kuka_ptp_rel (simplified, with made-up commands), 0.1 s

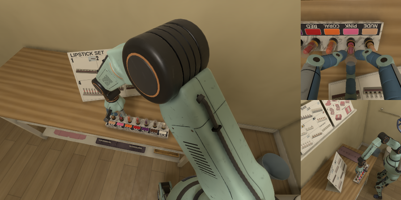R joints -41 39 97 -9 39 3, 398 351 108, 4 -1 -100, 70 71 2, 15, tips 0 -16 146, 14 8 146, -13 7 147. Torso joints 305. Base. Head -3 56. Camera 41 207 746, 56 -3 -83, -5 -100 0

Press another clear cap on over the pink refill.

PTP_REL {A1 0.02, A2 0.24, A3 0.00, A4 -0.05, A5 -0.24, A6 0.04}
GRIP(0.4)
